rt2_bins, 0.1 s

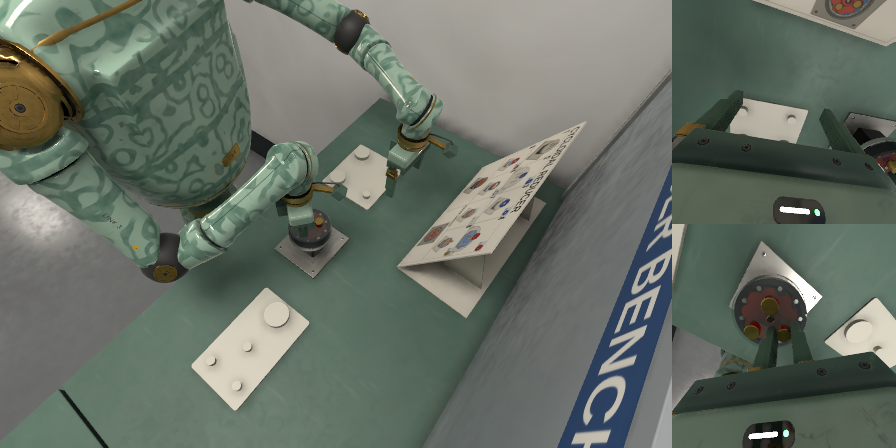R 332 -45 113, 0 0 -100, 59 -81 1, 19. L 494 186 112, 0 0 -100, -27 -96 0, 108. Base. Camera 582 -405 806, -22 49 -84, 91 41 -1

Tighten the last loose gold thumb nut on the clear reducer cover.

0 128 128 128 128 128 96 255 128 128 128 128 128 128 5 128 128 128
